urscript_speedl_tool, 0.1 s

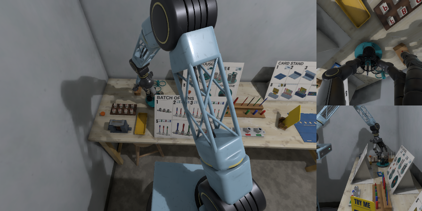R -64 748 663, 13 98 12, -72 0 69, 44, tips 0 -35 176, 30 95 176, 0 32 178, -30 95 175. Camera 897, 0 81 59, 100 0 0

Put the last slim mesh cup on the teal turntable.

speedl(in_tool([0.000, -0.006, 0.041, 0.00, 0.00, 0.00]), a=5)
rq_move(206)
set_thumb([0.000, 0.000, 0.000])
set_index([0.000, 0.000, 0.000])
set_middle([0.000, 0.000, 0.000])
set_ring([0.000, 0.000, 0.000])
